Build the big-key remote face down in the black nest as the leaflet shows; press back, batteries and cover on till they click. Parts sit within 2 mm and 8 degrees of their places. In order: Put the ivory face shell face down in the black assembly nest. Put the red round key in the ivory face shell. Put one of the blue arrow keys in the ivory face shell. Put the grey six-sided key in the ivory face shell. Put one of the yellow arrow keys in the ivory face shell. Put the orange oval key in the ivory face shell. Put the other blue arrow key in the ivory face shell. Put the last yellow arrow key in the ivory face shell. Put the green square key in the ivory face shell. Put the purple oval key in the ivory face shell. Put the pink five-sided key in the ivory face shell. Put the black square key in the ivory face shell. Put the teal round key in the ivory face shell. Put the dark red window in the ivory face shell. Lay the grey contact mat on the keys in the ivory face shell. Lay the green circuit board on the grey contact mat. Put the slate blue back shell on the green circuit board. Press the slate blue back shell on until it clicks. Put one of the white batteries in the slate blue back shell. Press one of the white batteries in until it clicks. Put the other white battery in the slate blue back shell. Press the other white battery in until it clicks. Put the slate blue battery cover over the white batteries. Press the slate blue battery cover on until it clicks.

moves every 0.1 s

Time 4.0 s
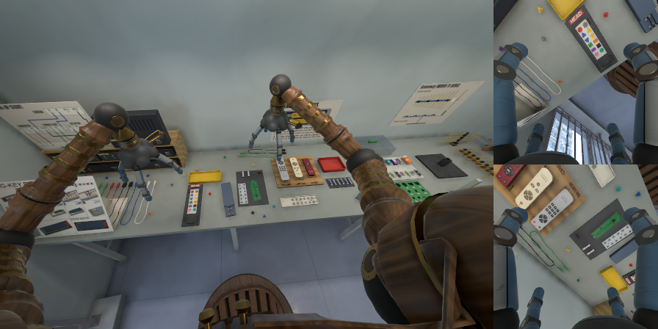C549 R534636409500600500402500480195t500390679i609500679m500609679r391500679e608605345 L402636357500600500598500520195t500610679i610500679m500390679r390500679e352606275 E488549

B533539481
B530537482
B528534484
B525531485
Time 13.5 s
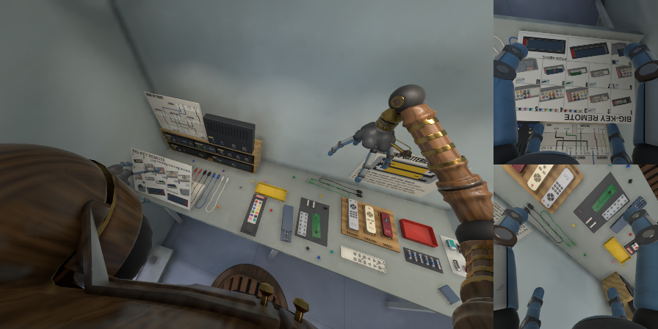C551 R623634367500600500406500534195t500390679i609500679m500609679r391500679e652604275 L366672360512588545416534457195t500610679i610500679m500390679r390500679e346520275 E520552

hold
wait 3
L501498498
hold
L501498498
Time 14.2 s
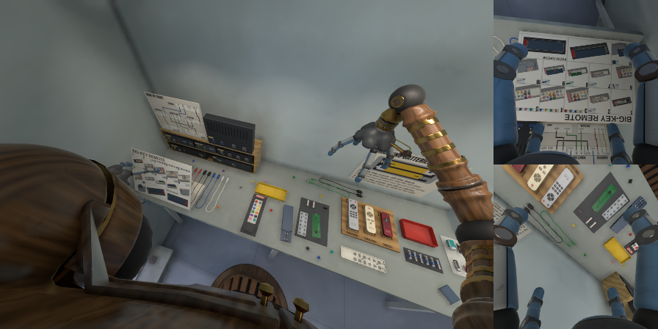C551 R623634367500600500406500534195t500390679i609500679m500609679r391500679e652604275 L366671360512588545416534457195t500610679i610500679m500390679r390500679e346520275 E520552

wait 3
Ri503500499r497500499
Ri512500495r488500495
Ri521500490r479500490
Ri529500484r471500484
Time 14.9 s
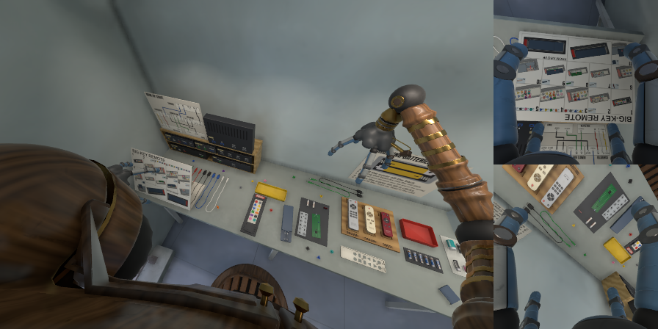C551 R623634367500600500406500534195t500390679i624500673m500609679r376500673e652604275 L366671360512588545416534457195t500610679i610500679m500390679r390500679e346520275 E520552

Ri521500487r479500487
Ri516500488r484500488
Ri506500495r494500495
Ri505500496r495500496
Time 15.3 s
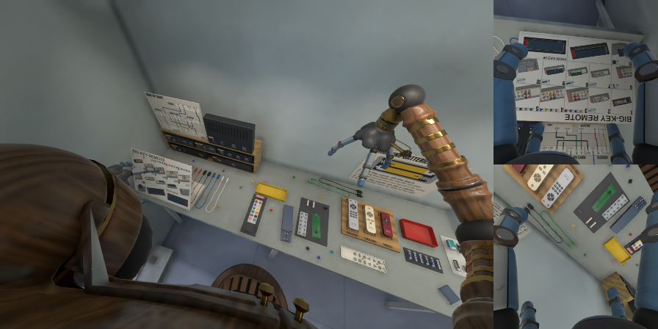C551 R623634367500600500406500534195t500390679i642500662m500609679r358500662e652604275 L366671360512588545416534457195t500610679i610500679m500390679r390500679e346520274 E520552

Ri505500496r495500496
Ri504500497r496500497 Li502500499r498500499
Li512500495r488500495
Li521500490r479500490
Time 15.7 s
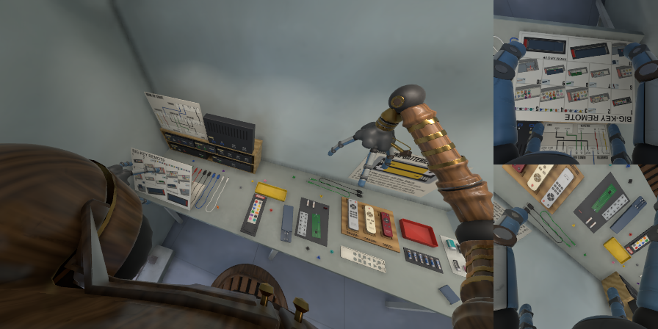C551 R623634367500600500406500534195t500390679i645500658m500609679r355500658e652604275 L366671360512588545416534457195t500610679i616500676m500390679r384500676e346520274 E520552

Li526500486r475500486
Li521500487r479500487
Li515500489r485500489
Li511500492r490500493
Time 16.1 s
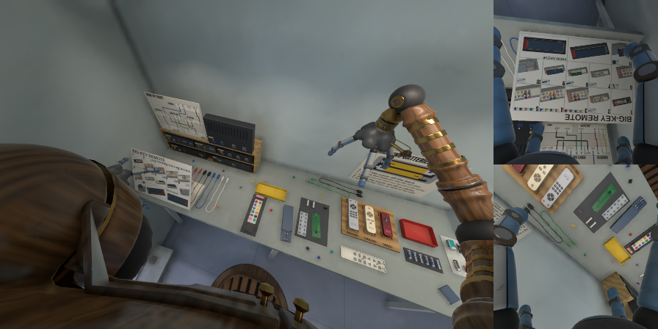C551 R623634367500600500406500534195t500390679i646500657m500609679r354500657e652604275 L366671360512588545416534457195t500610679i641500662m500390679r359500662e346520274 E520552

Lr493500494
Lr496500497
R501500496500501500500 L504496498500501501500t500499500m500502500
R503502491500504500500e504498494 L510492499499502502500t500491503i498500502m500513504r500500499
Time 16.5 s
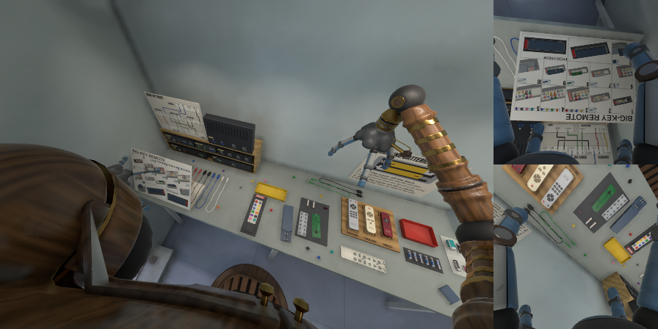C551 R623635366500600500407500536195t500390679i646500657m500609679r354500657e652604275 L368671360512589545416533458195t500609679i646500658m500392679r355500659e346519274 E520552

R505505486500507500500e509496487 L517486499498504502500t500498500i501500500m500502500r498500498
R508508481500510500500e512496481 L523480500496506503500t500496499m500503499r499500499
R507507482500509500500e510497483 L520483499496506503500m500499498
Re505498492 L510491499t500497499m500502499
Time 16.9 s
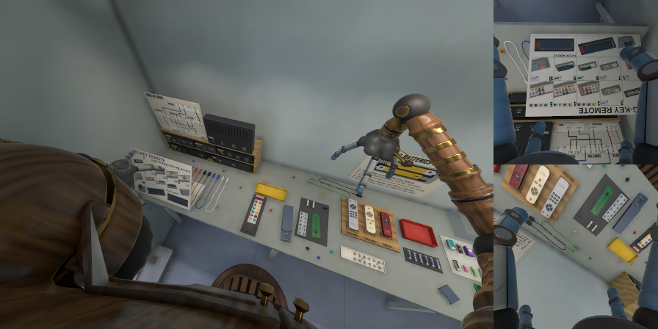C551 R626638360501600500412501547195t500390679i646500657m500609679r354500657e656603267 L375664360511591540411527463187t500604679i645500658m500397679r354500657e351510283 E520552

R500500497500501501500 Lt500498501m500502501e501500502
L499500499t500487503i499500501m500521504r504500503
Lt500499500i501500499m500501500r500500499e496506496
Lt500494501i500500499m500510502r501500501e495507493
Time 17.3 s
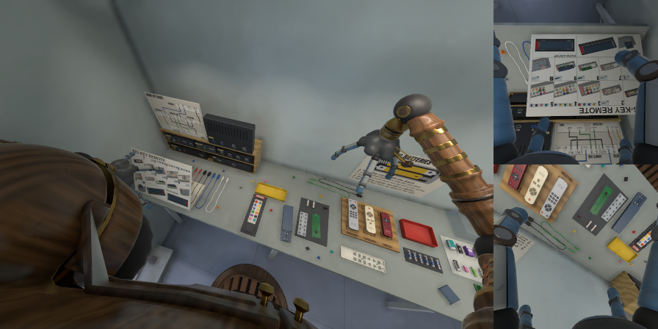C551 R626638360500600500412500547195t500390679i646500657m500609679r354500657e657603267 L375665360512591540411528463171t500597680i644500659m500406681r356500659e352510281 E520552

Lt500506498i502500498m500492497r497500498e496506494
R504503492500504500500e504498495 L510493499499503501500t500499499i502500498m500499498
R506506484500509500500e508496485 L520485501497505503500t500498499e511484515
R508509479500511500500e511495479 L527480503496507504500t500493500m500505499e509486510
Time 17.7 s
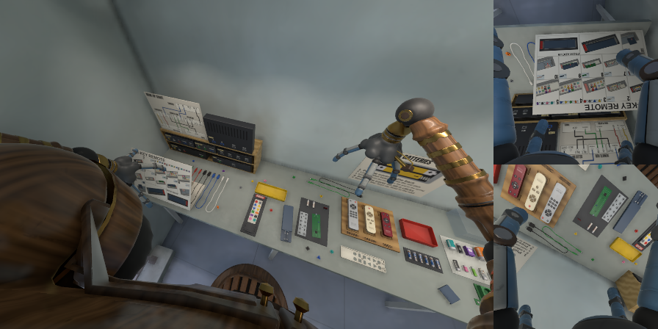C551 R627640356500600500416500555195t500390679i646500657m500609679r354500657e658603263 L381661361511592536409524467172t500596679i643500661m500404679r354500657e353508282 E520552

R508510476500513500500e512494476 L530480502495508504500t500494500m500503500e505492505
R508510474500514500500e512494474 L531482502495509504500t500492500m500507500e504495507
R508510473500514501500e512492473 L531484503495509504500t500491500m500511500e505497513
R508511474500514501500e512491473 L532488505495509503500m500511500e503502517
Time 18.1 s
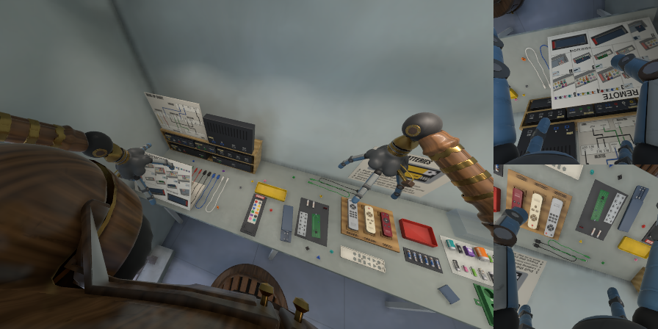C551 R630645345500600500430500571195t500390679i646500657m500609679r354500657e664600252 L394653362509596528404516478153t500586679i643500661m500414679r354500657e355505284 E520552

R508511475500514501500e511490473 L532492507495509503500t500494500m500511500e498511517
R508510475500514500500e510489474 L532496508495509503500t500495500m500511500e493521517
R508510474500514500500e509488474 L531498508496508503500t500494500m500511500e489529516
R508511474500513501500e507491474 L531499508497507502500t500493500m500511500e488534516
